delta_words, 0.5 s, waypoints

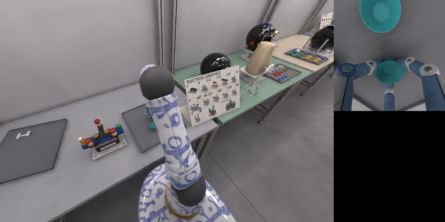R -82 625 549, 0 100 0, -82 0 57, 30, tips 0 -24 146, 20 11 146, -20 12 146. Base. Head -30 47. Camera 657, 0 73 68, 100 0 0

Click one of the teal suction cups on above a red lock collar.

R up 4 close 15t500504499i494496498m505496498
